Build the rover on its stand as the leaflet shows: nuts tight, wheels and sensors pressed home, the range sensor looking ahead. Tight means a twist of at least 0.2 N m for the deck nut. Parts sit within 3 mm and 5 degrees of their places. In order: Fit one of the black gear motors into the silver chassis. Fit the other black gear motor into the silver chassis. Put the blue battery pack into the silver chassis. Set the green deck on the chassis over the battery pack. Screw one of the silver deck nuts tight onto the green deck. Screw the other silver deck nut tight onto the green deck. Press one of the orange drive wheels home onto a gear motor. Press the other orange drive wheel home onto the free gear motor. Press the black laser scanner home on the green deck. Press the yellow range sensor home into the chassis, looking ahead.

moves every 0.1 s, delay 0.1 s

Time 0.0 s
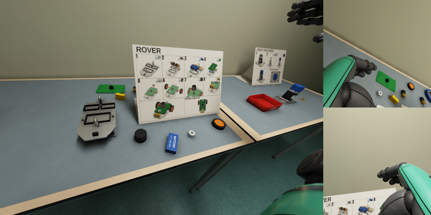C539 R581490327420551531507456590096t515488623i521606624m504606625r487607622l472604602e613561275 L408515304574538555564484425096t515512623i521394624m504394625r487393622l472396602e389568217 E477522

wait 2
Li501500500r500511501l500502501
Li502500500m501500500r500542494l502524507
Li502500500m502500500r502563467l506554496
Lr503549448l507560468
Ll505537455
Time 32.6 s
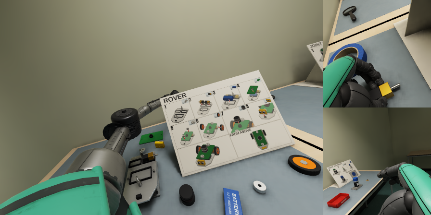C520 R615498171511551585589456515096t515488623i521606624m504606625r487607622l472604602e572568127 L536589394506596473403500476019t515469624i523435625m506436625r490460564l479461558e457538339 E556510

L499498499501498499500r500500497l501500498
L499490499t500492498i499505499r500500497l500500498
L499479499t500490497i499506498m500505498r500500497l500500498e497490499
L501463497503502499500e494485497
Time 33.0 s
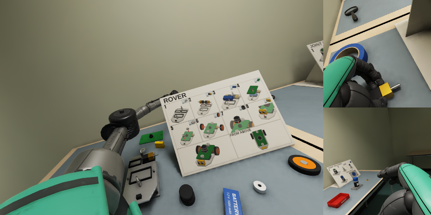C520 R615498171511551585589456515096t515488623i521606624m504606625r487607622l472604602e572568127 L535588394507596474403501475018t515469624i524436625m506436625r490460560l479460555e454538339 E556510

L501451493508503498500i500505499r500499497l500499498e485483497
L500440490514505496500e477483496
L499435487517506495500e476484494
L500432485520508495500t501490498r499499499l500499499
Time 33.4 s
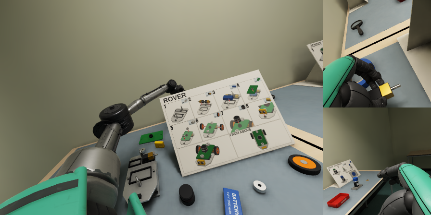C520 R615497171511551585589456515096t515488623i521606624m504606625r487607622l472604602e572568127 L536570392510598484402506479018t515469624i524437625m507436625r491459557l479459552e449531337 E556510

L501434484521509496500
L502433483520510497500
L501434481518511498500r500499499l500500499
L502435478516513499500e505479496
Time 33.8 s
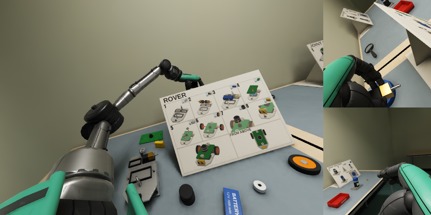C520 R615497171511551585589456515096t515488623i521606624m504606625r487607622l472604602e572568127 L536542387516598511402516494018t515469624i524437625m507436625r490458556l478458551e442526335 E556510

L502436477514515500500e511474495
L503437474510519502500
L503442470507522505500
L505453467505524506500
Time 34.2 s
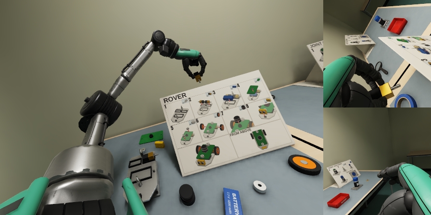C520 R615497171511551585589456515096t515488623i521606624m504606625r487607622l472604602e572568127 L537515378520594527403515519018t515469624i524437625m507436625r490457556l478458551e446517333 E556510

L505470466504525506500
L504497469503523506500
L503519474502520505500
L502528480501516504500
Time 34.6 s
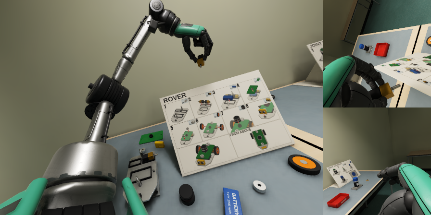C520 R615497171511551585589456515096t515488623i521606624m504606625r487607622l472604602e571568127 L539502365521594526414505551018t515469624i524437625m507436625r490457556l478458551e456509331 E556510

L502526485501512503500
L501516491500507502500t502490497
hold
hold
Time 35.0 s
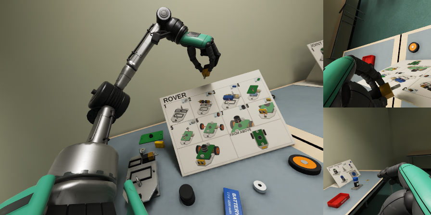C520 R615497171511551585589456515096t515488623i521606624m504606625r487607622l472604602e572568127 L540512358522595524425500566018t515469624i524437625m507436625r490457556l478458551e454514333 E556510

hold
hold
R499496499e500497501 L499495499e502501502
R498489498e499491501 L498488499501500499500e505500502
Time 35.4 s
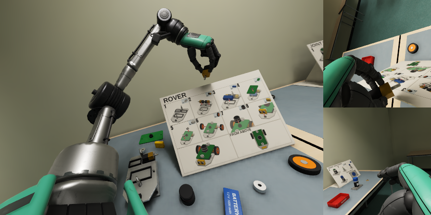C520 R615497171511551585589456515096t515488623i521606624m504606625r487607622l472604602e572568127 L540512358521595524425501566018t516469624i524436625m507437625r490457556l478458551e454514333 E556510

R497482498500500499500e498484501 L497480498e506493501
R497478499e497479501 L497476499e508488499
R498473499e496474500 L498472499e509482497
R499471499501500500500e496472498 L499471499e510479496
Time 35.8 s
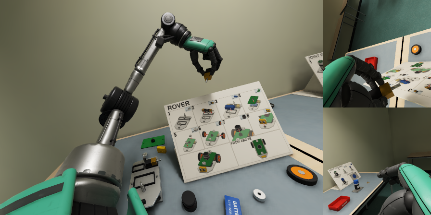C518 R617498172512551585588455514096t515488623i521606624m504606625r487607622l472604602e574570130 L544512360523594524425501567018t516469624i524436625m507437625r490457556l478458551e461520336 E556510

R500476500e495477499 L500476500e507480496
R500478500500500500500e495478500 L500478500e505480495
R500478500e495477500 L500478500e504479495
R500478500e496477500 L500477500e504478495
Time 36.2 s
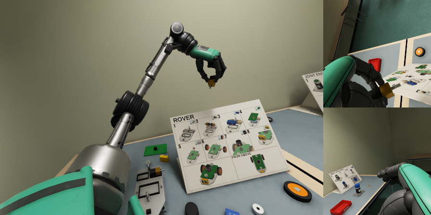C517 R622500175513551585588455513096t515488623i521606624m504606625r487607622l472604602e577572132 L550514363523594524426501567018t516469624i524436625m507437625r490457556l478458551e470524338 E556510

R500480500e496480500 L500480500e503480495
R500480501e496479500 L501480500e504480495
R501480501e496478500 L501480501e504480495
R501479500e496478500 L501478500e504478494
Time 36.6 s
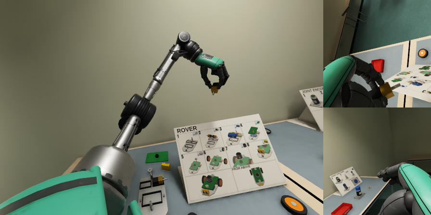C515 R626502178513551585588455513096t515488623i521606624m504606625r487607622l472604602e579574135 L555517366523594524426501568018t516469624i524436625m507437625r490457556l478458551e477526340 E556510

R500480500e496479500 L500480500e504479494
R500479500e496478499 L500479500e505480494
R501480501e496478500 L500480501e505480494
R501479501e497477500 L501480501e506479494
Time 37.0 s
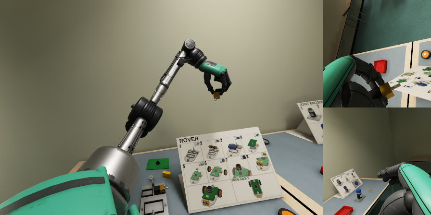C514 R631504181513551585588455513096t515488623i521606624m504606625r487607622l472604602e582575138 L560518369523594524426501568018t516469624i524436625m507437625r490457556l478458551e484528340 E556510

R501480501e497478500 L501480501e507479493
R501483501499500501500e497481501 L501483500e507482494
R501489501e497486503 L501489500500499501500e505487496
R501495501e498493503 L501495501e505495498
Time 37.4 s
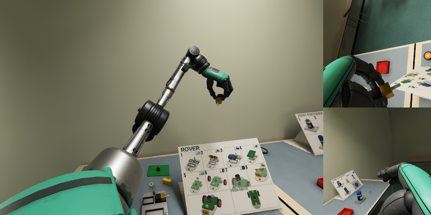C513 R635506183513551585589456513096t515488623i521606624m504606625r487607622l472604602e584576140 L564521372523594523427501568018t516469624i524436625m507437625r490457556l478458551e490530340 E556510

L501499501
hold
L500499500
hold
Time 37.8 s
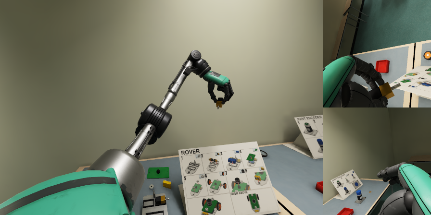C513 R636508184513552585589456513096t515488623i521606624m504606625r487607622l472604602e584577141 L565523372522595523426500567018t516469624i524436625m507437625r490457556l478458551e492531340 E556510

R499498499
B500499505
B500498516
B500496531
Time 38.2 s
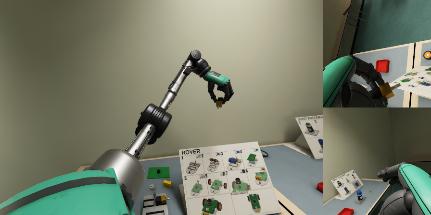C513 R636508184513552585589456513096t515488623i521606624m504606625r487607622l472604602e583576141 L565523372522595524426500567018t516469624i524436625m507437625r490457556l478458551e493531340 E556510

B501494545
B501491557
B501490567
B501490574
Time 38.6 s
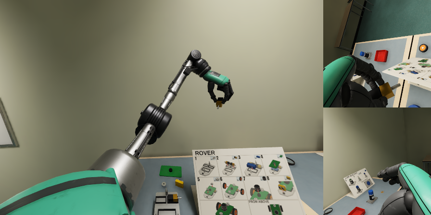C513 R636508184513552585589456513096t515488623i521606624m504606625r487607622l472604602e582576139 L565523372522595524426500567018t516469624i524436625m507437625r490457556l478458551e495531340 E556510

Lt500490497m499504499 B502489577
B501489576
B501490573
B501491567
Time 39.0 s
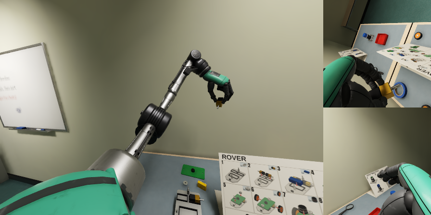C513 R636508184513552585589456513096t515488623i521606624m504606625r487607622l472604602e581576139 L565523372522595524426500567018t515469624i524436625m506436625r490457556l478458551e495531340 E556510

B501491557
B501493544
B501496530
B500498516
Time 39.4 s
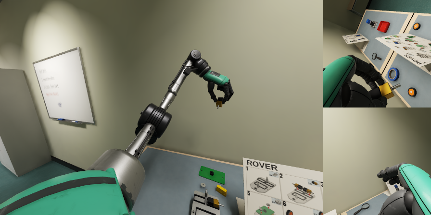C513 R636508184513552585589456513096t515488623i521606624m504606625r487607622l472604602e583576140 L565523372522595524426500567018t515469624i524436625m506436625r490457556l478458551e493531340 E556510

B502499510
B506500517
B511500532
B515499547
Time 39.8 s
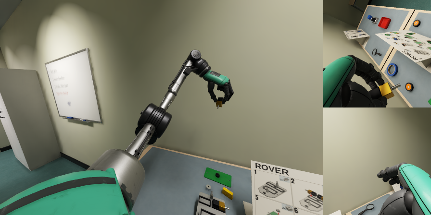C512 R636508184513551585589456513096t515488623i521606624m504606625r487607622l472604602e583576140 L565523372522595524426500567018t515469624i524436625m506436625r490457556l478458551e494531340 E556510

B520499558
B523500567
B525500574
B525499577
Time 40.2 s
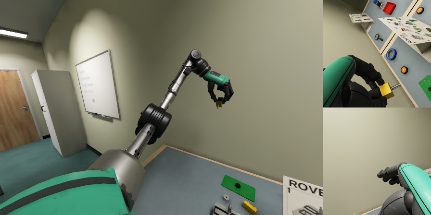C513 R636508184513551585589456513096t515488623i521606624m504606625r487607622l472604602e580576138 L565523372522595524426500567018t515469624i524436625m506436625r490457556l478458551e494531339 E556510

B525499575
B524500570
B521500562
B517499552
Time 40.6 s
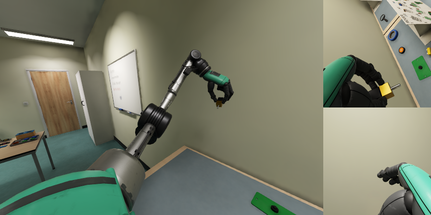C513 R636508184513552585589456513096t515488623i521606624m504606625r487607622l472604602e581576138 L565523372522595524426500567018t515469624i524436625m506436625r490457556l478458551e494531339 E556510

B513499539
B508500523
hold
hold
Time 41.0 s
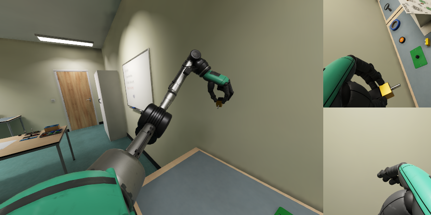C513 R636508184513552585589456513096t515488623i521606624m504606625r487607622l472604602e583576140 L565523372522595523426500567018t515469624i524436625m506436625r490457556l478458551e492531339 E556510

hold
hold
hold
hold
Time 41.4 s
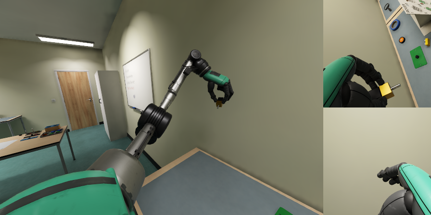C513 R636508184513551585589456513096t515488623i521606624m504606625r487607622l472604602e584576141 L565523372522595524426500567018t515469624i524436625m506436625r490457556l478458551e492531340 E556510

hold
hold
hold
E487507
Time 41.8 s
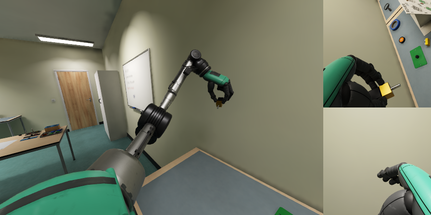C513 R636508184513552585589456513096t515488623i521606624m504606625r487607622l472604602e584576141 L565523372522595524426500567018t515469624i524436625m506436625r490457556l478458551e492531340 E556510

E462522
E427541
E394560
E369574
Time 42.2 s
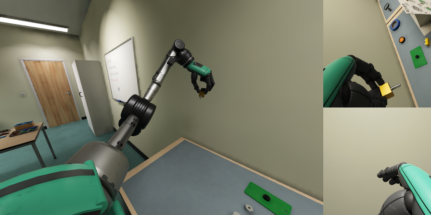C519 R641505208498552586585456528096t515488623i521606624m504606625r487607622l472604602e598574157 L540521381517595527416500554018t515469624i524436625m506436625r490457556l478458551e473528337 E546515

E357581
E359580
E377570
E407553
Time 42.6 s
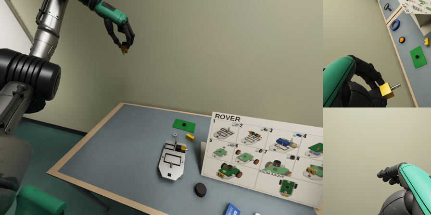C539 R629498290452552571556456570096t515488623i521606624m504606625r487607622l472604602e621566223 L449513380500595532400500499018t515469624i524436625m506436625r490457556l478458551e418521306 E513534

E444532
hold
hold
hold
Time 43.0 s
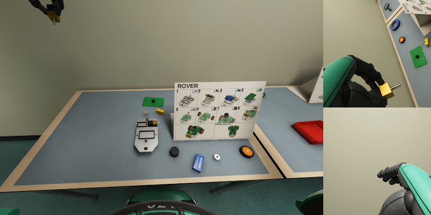C547 R610495322436552556537456582096t515488623i521606624m504606625r487607622l472604602e618563255 L413510364492595531404500474018t515469624i524436625m506436625r490457556l478458551e401518284 E499542

hold
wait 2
L506507496500505501500
L512516492500511503500
L521527488499519505500
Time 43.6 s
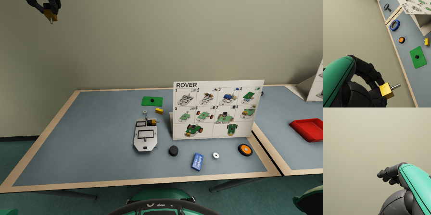C547 R609495323435552556536456582096t515488623i521606624m504606625r487607622l472604602e618563256 L413511363492595531403500475018t515469624i524436625m506436625r490457556l478458551e400518284 E498542

L527534485499524506500e493521500
L532542482498528507500e490521495
L533548480498530507500t502490497i499506498e489520493
L534551480498531507500e493519496
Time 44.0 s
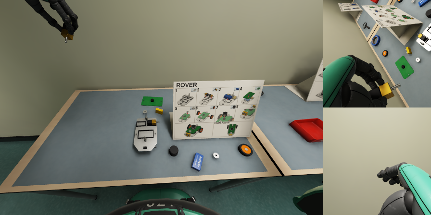C548 R609495323435552556536456582096t515488623i521606624m504606625r487607622l472604602e618563256 L423524357494594533401491506018t515469624i524436625m506436625r490457556l478458551e397527283 E498542

L533552481498530507500e495518496
L533553482498529507500e499517500
L532554482497529507500e502517501
L532553483496529507500e505512504
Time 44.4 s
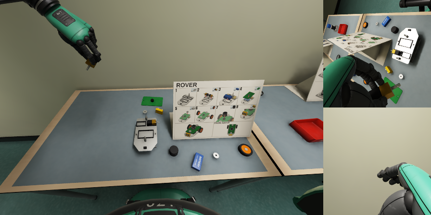C547 R609495323435552556536456582096t515488623i521606624m504606625r487607622l472604602e618563256 L437546349497595532414481547018t516469624i524436625m506436625r490457556l478458551e394535281 E498542

L532553483495528508500e508509506
L531554483494527510500e513506511
L531554484492526512500e520502516
L531554486488524513500e529495522
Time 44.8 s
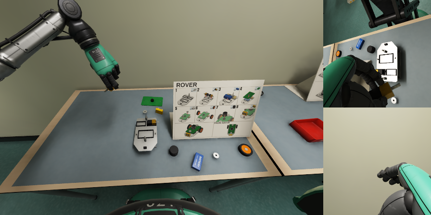C548 R609495323435552556536456582096t515488623i521606624m504606625r487607622l472604602e618563256 L450568342498596527442477578018t516469624i524436625m506436625r490457556l478458551e398539284 E498542

L531554486485523515500e539490526
L528551488483521515500e548490527
L525547489483519514500e554495525
L519537491486515511500e548499518
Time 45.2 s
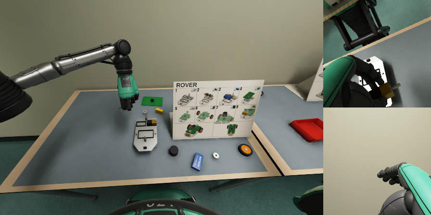C547 R609495323435552556536456582096t515488623i521606624m504606625r487607622l472604602e618563256 L462591335484598510476486596018t516469624i524436625m506436625r490457556l478458551e413537293 E498542

L514526494490510508500e538502511
L507513497495505504500e521502505
L502504498498502501500e508501502
hold
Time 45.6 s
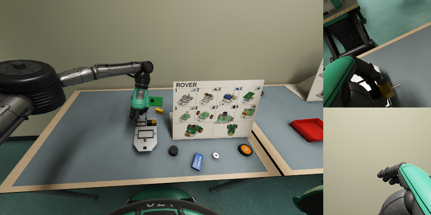C548 R609495323435552556536456582096t515488623i521606624m504606625r487607622l472604602e618563256 L467603332473596498492500600018t516469624i524436625m506436625r490457556l478458551e429537299 E498542

hold
L505505500500501500500t500490497
L511512500500502499500
L515519499500502499500
